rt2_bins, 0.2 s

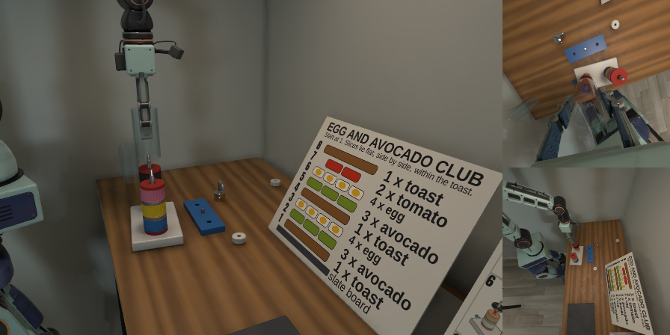R 349 -94 242, 0 1 -100, -49 -87 0, 58. Base. Camera -108 -864 452, 68 65 -34, 69 -73 1

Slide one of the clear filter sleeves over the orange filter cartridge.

0 128 129 114 128 128 128 172 128 128 128
